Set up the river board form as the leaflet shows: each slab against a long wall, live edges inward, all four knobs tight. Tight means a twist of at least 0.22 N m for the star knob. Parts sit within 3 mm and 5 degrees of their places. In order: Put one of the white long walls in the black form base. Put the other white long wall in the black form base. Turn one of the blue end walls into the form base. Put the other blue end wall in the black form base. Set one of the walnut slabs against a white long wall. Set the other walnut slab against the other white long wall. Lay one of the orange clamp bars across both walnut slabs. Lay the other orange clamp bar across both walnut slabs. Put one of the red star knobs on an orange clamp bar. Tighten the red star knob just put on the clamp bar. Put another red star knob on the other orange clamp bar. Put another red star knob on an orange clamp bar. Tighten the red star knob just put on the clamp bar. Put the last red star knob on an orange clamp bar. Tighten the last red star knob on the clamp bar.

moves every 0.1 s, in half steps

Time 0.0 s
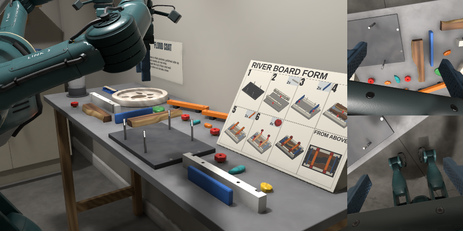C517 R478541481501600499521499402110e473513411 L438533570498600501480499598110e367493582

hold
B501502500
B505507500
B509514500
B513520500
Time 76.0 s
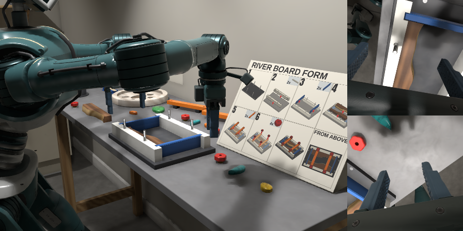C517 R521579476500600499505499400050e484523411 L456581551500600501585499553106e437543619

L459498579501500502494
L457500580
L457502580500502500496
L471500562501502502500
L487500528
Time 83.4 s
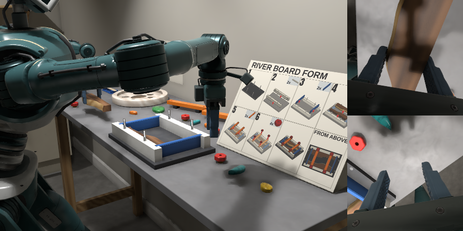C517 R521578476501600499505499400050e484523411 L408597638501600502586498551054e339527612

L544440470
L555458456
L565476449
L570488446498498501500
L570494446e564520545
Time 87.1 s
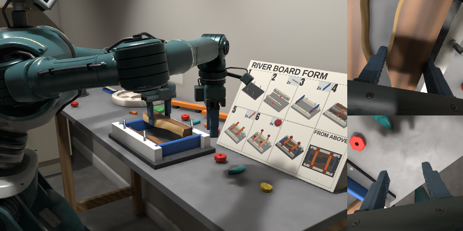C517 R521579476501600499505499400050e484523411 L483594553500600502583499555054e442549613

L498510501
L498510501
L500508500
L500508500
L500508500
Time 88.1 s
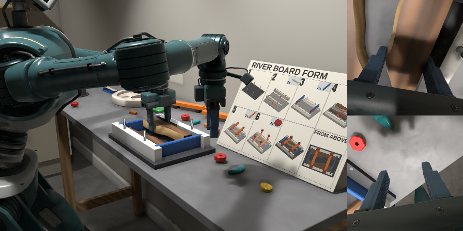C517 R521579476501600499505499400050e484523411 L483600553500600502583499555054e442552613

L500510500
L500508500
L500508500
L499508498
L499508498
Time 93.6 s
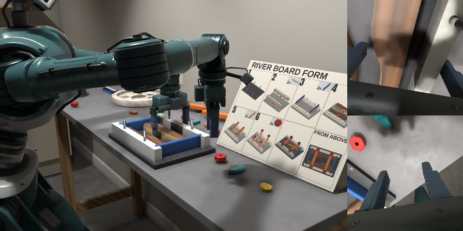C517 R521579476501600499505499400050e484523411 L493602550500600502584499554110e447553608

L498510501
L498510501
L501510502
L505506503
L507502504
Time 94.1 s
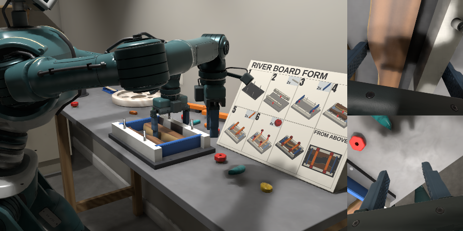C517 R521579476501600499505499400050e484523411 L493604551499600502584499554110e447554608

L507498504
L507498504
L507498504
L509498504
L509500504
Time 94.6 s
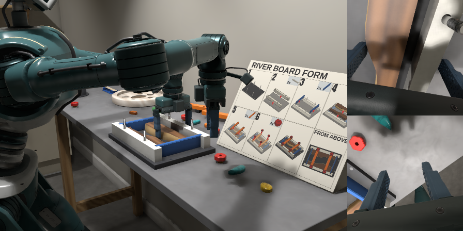C517 R521579476501600499505499400050e484523411 L495604552499600502584499554110e447554607

L507500504
L508500506
L507500504
L507502504
L507502504
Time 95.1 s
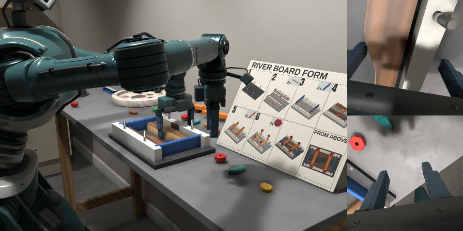C517 R521579476501600499505499400050e484523411 L497604553499600502584500554110e448554607

L508502506
L508500506
L505500505
L505500503
L507500504
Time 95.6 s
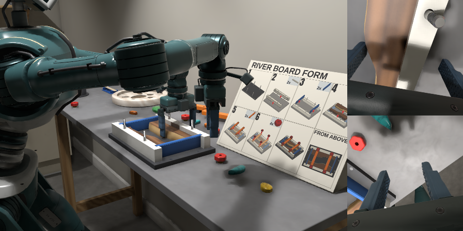C517 R521579476501600499505499400050e484523411 L499604554499600502584500554110e448553607

L508500506
hold
L500500500
hold
hold
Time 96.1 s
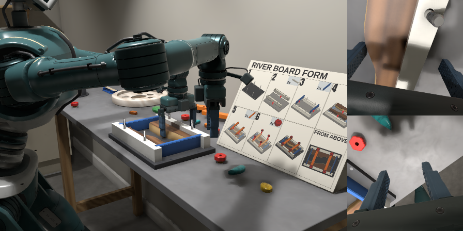C517 R521579476501600499505499400050e484523411 L499604554499600502584500554110e448553607

hold
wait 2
L496490499
L491478496
L493460498
L500444500
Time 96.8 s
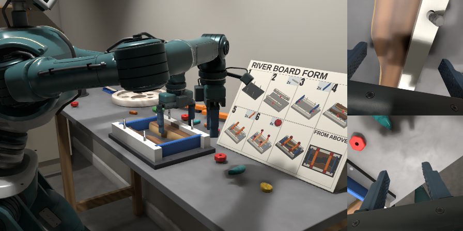C517 R521579476501600499505499400050e484523411 L498599554500600502584499554110e448552607

L505430505
L507428511
L518442530
L530464550500498500487
L539484560500494500500
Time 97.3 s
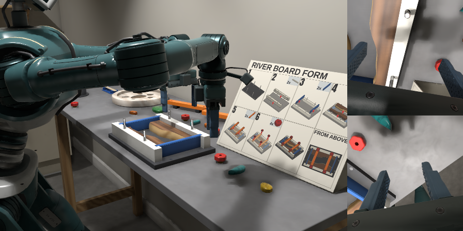C517 R521579476501600499505499400050e484523411 L502583560500600502584499554109e448544609

L542496565500488500473
L542500565500484500500
L542500563502482499477
L544502563501480498500
L544502565501480498480
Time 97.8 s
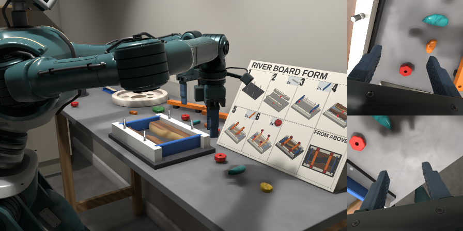C517 R521579476501600499505499400050e484523411 L513583578499600502575499566068e448543609

L541500561500480500500
L537500554500480500487e513484488
L528500542501482498500
L516498529501486498500
L508498514
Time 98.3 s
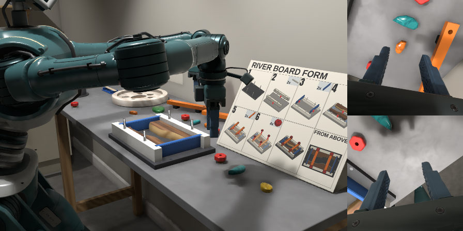C517 R521579476501600499505499400050e484523411 L521583590499600502563499577046e450540607

hold
hold
hold
B501500500
B510500500
B524500500
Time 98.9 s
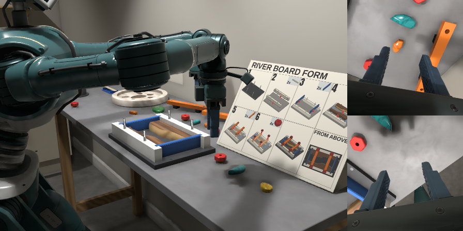C517 R522578476501600499505499400050e485523411 L522582591500600502562499578046e452540607

B534500500
B534500500
B524500500
hold
hold
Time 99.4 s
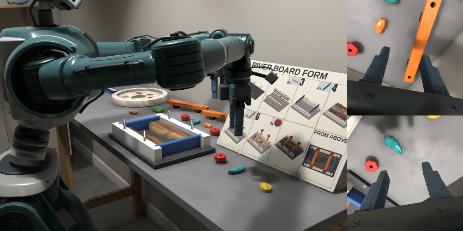C517 R537579479500600499505499400050e499523414 L538583594499600502562499578046e466540610

hold
hold
hold
hold
hold
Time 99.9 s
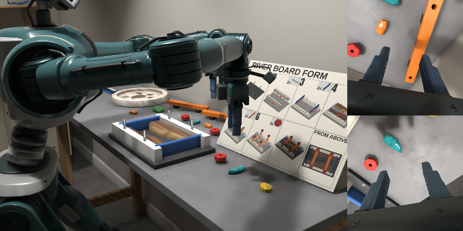C517 R536579479501600499505499400050e498523414 L536582594500600502562499578046e465540610

L503508503500500500503
L508518508
L512530515500500500495
L516536521500500500494
L518540520
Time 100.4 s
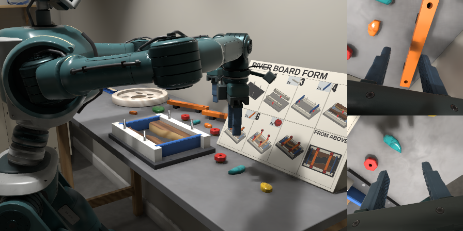C517 R536579479501600499505499400050e498523414 L539587597500600502562499578043e466542608

L517542518
L516544514
L511546511
L508550506
L505548505500500500503
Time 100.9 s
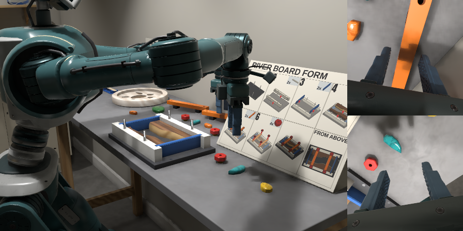C517 R536579479501600499505499400050e498523414 L543601601500600502562499578043e469547604

L502538501
L502526499500500500497
L500514500
hold
hold
hold
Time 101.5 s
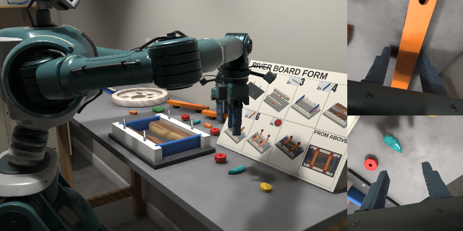C517 R536579479501600499505499400050e498523414 L543607601499600502562499578043e469550602

hold
hold
L500500500499500498460
L500500500499500498460
L500500500500500500460
L501500498500500500467
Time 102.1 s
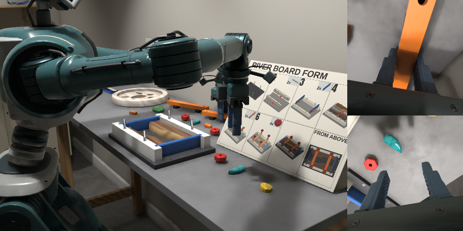C517 R536579479501600499505499400050e498523414 L543607601500600501562499578025e469550603

hold
L500500500
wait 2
L498494501
L498488499
L497478497
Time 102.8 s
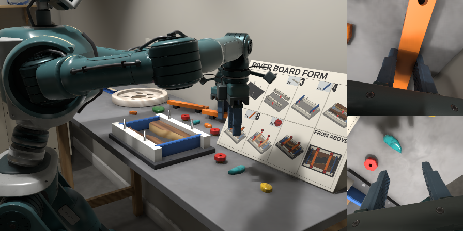C517 R536579479501600499505499400050e498523414 L543606601500600502562499578024e469550603

L497468497
L495456495
L492450494
L487444489e492472517
L480444480501498502500
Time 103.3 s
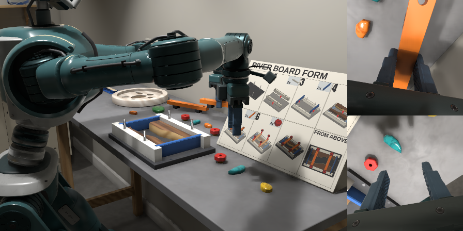C517 R536578479501600499505499400050e498523414 L540593599500600502562499579024e467545606

L472448472501494502500
L463460462498490501500
L455470456498482501500
L452480453501474502500
L454486450501468502500
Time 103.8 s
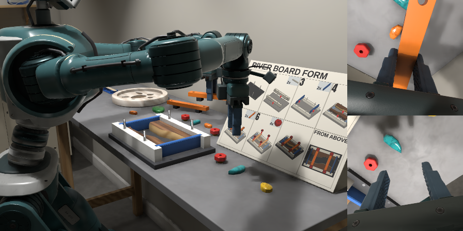C517 R536579479500600499505499400050e498523414 L529584587500600502548498588024e462543613

L454490450498466501500
L454492450498466501500e485500514
L452490451501466502500
L453490448501466502500
L455494448498466501500
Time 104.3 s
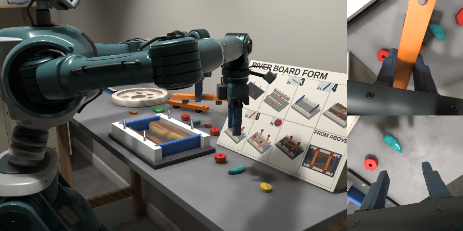C517 R536579479500600499505499400050e498523414 L516581573499600502517498599024e459544616

L458494445498466501500e500498500
L460492442500466500500e507482496
L461492440500466500500
L461494440498466501500
L462496442499466502500e515492486
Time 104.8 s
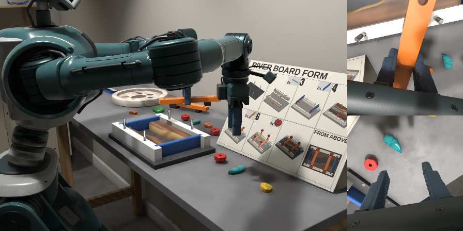C517 R536578479501600499505499400050e498523414 L504579556498600501484499599024e460542614

L464498441501466502500e517478485
L468496440500466500500
L469498438498466501500e524490475
L471500437498468501500
L471502437500472500500
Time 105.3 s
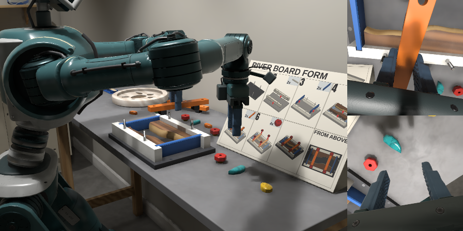C517 R536579479500600499505499400050e498524414 L495579539498600500455499589024e466539608

L471500437500478500500
L474502441500486500500
L478508448500492500500
L482518457
L489526474
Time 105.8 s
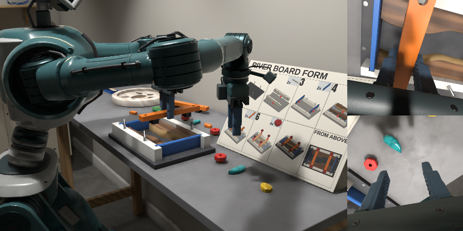C517 R536579479501600499505499400050e498523414 L489581526498600501446498584024e473540598

L494528487
L498522494
L499516498
hold
hold
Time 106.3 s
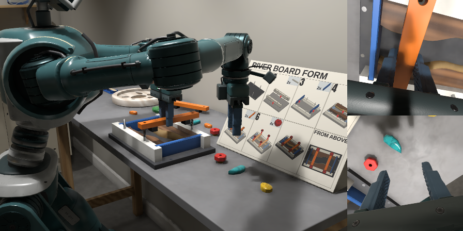C517 R536579479501600499505499400050e498523414 L489587524498600500446499584024e474543597

hold
L500500500
L498502499
L496504499
L498506501
L500508500
L500508500
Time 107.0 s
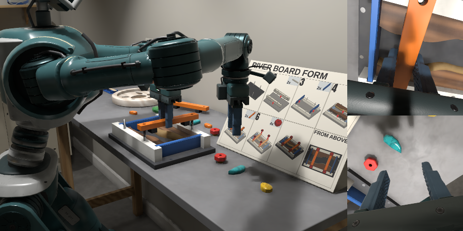C517 R536579479501600499505499400050e498523414 L488588524498600500446499584024e474544597

L499508498
L500508500
L500508500
L500508500
L500508500
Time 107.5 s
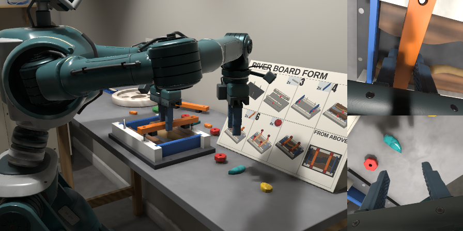C517 R536579479501600499505499400050e498523414 L488590524498600500446499584024e474545597

L500508500
L501508502
L501508502
L500508500
L500508500
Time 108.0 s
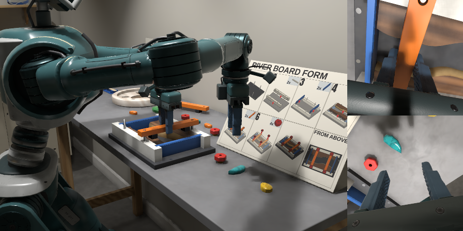C517 R536579479501600499505499400050e498523414 L488593524498600500446499584024e473546597

L500508500
L500508500
L500508500
L500508500
L500508500
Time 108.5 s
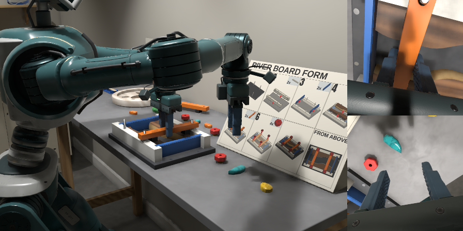C517 R536579479501600499505499400050e498523414 L488595524498600500446499584024e473547597

L500508500
L500506500
L499506498
L499508498
L498510499
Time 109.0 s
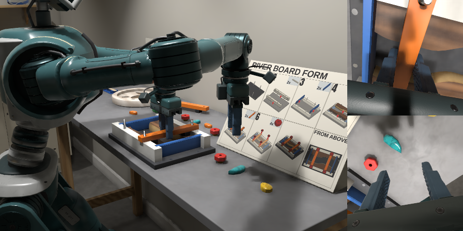C517 R536578479501600499505499400050e498523414 L488597524499600500446499584024e473548597

L498510501
L500500500
hold
hold
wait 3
L498500501499500502516
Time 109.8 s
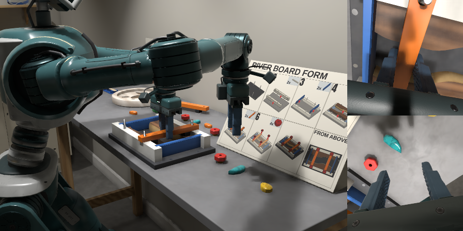C517 R536579479501600499505499400050e498523414 L488597524498600500446499584024e473548597

hold
L500500500500500500500
L500500500
hold
hold
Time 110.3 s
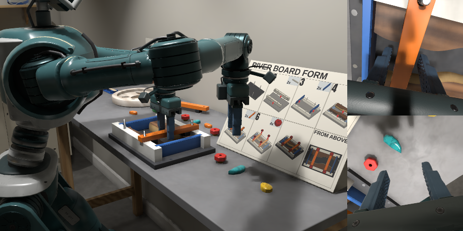C517 R536579479501600499505499400050e498523414 L488597524498600500447499585040e473548597

L500494500
L499484498
L499470498
L501456502
L503446510
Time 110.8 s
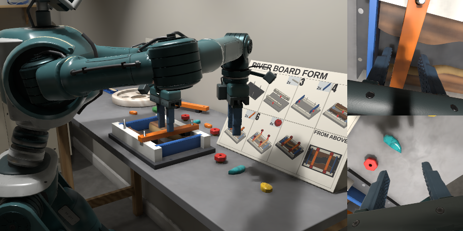C517 R536579479501600499505499400050e498523414 L488589524498600500447499584040e473545597

L506442523
L509458549500506500500
L511480574500512500500
L511496588501520502500
L512502592501526502500
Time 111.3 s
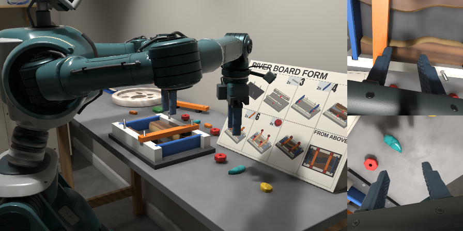C517 R536579479501600499505499400050e498523414 L491582542498600500457499590040e466541608

L517502593500530500500
L519502594500534500500
L519500594500534500500
L515498593500534500505e445490542
L514498591502534499500
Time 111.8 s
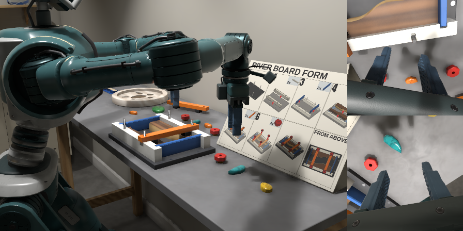C517 R536578479501600499505499400050e498523414 L496582568498600500487500599045e450541623

L516500591502534499500
L517502593500534500497
L515502593500534500500
L515504593500534500500
L515504593502534499500
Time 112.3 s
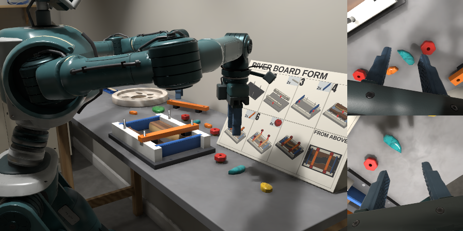C517 R536579479501600499505499400050e498523414 L500582594498600500519500598042e438540630

L514502591502534499500
L516500591500536500500
L516500591500536500505
L514500591501534498500
L515500589501532498500e495490503
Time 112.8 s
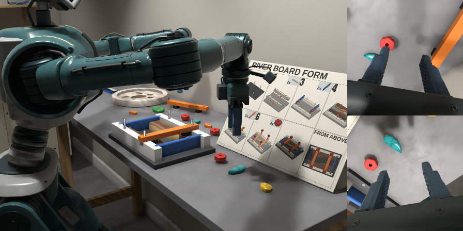C517 R536579479501600499505499400050e498523414 L504582618499600501547500588047e433540632

L519502588500530500497
L520508590500522500500
L514520585502514499500
L509544566502508499500
L507566544
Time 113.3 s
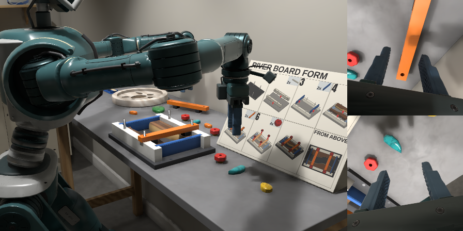C517 R536578479501600499505499400050e498524414 L509589642499600501562500578044e436540631

L504574522
L501572504
L501562498
L502550499
L501534502
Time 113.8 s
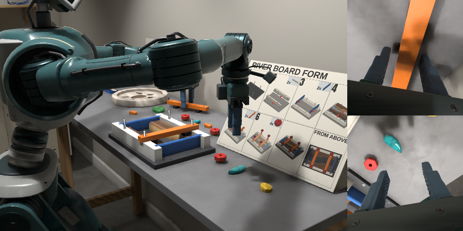C517 R536579479501600499505499400050e498524414 L509606643499600501562500578044e437547630

L501520502
L500508500
hold
L500500500
hold
L500500500500500500460
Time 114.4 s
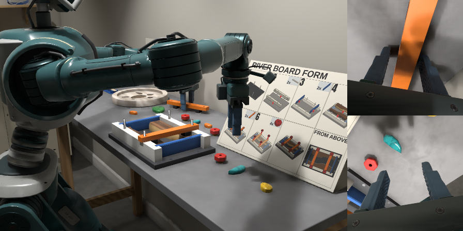C517 R536579479501600499505499400050e498524414 L509608643499600501562499578044e437548630

L500500500500500500460
L500500500500500500460
L500500500500500500467
hold
hold
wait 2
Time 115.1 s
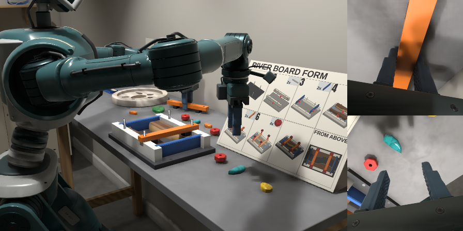C517 R536579479501600499505499400050e498524414 L509608643499600501562499578024e437548630

L500494500e500490500
L498488499
L498478499
L495468497
L493454498
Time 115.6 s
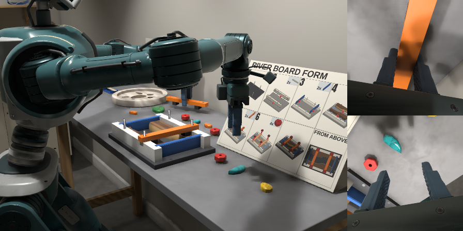C517 R536579479500600499505499400050e498523414 L509604643499600501562499578024e436545630

L490448494
L489442489
L485440483
L481446468500494500500
L477456452500488500500
